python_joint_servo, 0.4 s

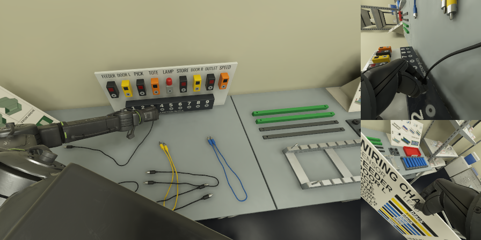R joints 41 113 -43 66 109 -71 -7, 286 -728 1272, -16 11 -98, 83 -52 -19, 0, tips 13 33 104, 18 43 105, 3 43 104, -11 42 102, -23 41 92. L joints 12 62 -48 96 -3 -13 5, 508 337 908, 65 35 -68, -48 87 -1, 2, tips 13 -29 104, 14 -48 106, 6 -38 53, -9 -36 47, -18 -35 43. Torso joints 873. Base. Head 23 54. Camera 116 24 1534, 54 23 -81, 39 -92 0
right.servo_j([0.714, 1.969, -0.757, 1.145, 1.906, -1.240, -0.125])
right.gripper.move(0.000)
right.move_thumb(0.013, 0.033, 0.104)
right.move_index(0.018, 0.043, 0.105)
right.move_middle(0.003, 0.043, 0.104)
right.move_ring(-0.011, 0.042, 0.102)
right.move_little(-0.023, 0.041, 0.092)
left.servo_j([0.217, 1.087, -0.840, 1.683, -0.058, -0.220, 0.079])
left.gripper.move(0.002)
left.move_thumb(0.013, -0.029, 0.104)
left.move_index(0.014, -0.048, 0.106)
left.move_middle(0.006, -0.038, 0.053)
left.move_ring(-0.009, -0.036, 0.047)
left.move_little(-0.018, -0.035, 0.043)
torso.move(0.873)
base.move(0.000, 0.000, 0.000)
head.move(0.400, 0.951)

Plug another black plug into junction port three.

right.servo_j([0.712, 1.973, -0.753, 1.153, 1.904, -1.241, -0.118])
right.move_thumb(0.014, 0.063, 0.087)
right.move_index(0.016, 0.022, 0.093)
right.move_middle(0.004, 0.035, 0.099)
right.move_ring(-0.010, 0.038, 0.100)
left.servo_j([0.242, 1.087, -0.856, 1.653, -0.045, -0.202, 0.072])
left.gripper.move(0.000)
left.move_thumb(0.016, -0.061, 0.087)
left.move_index(0.020, -0.016, 0.087)
left.move_ring(-0.008, -0.036, 0.047)
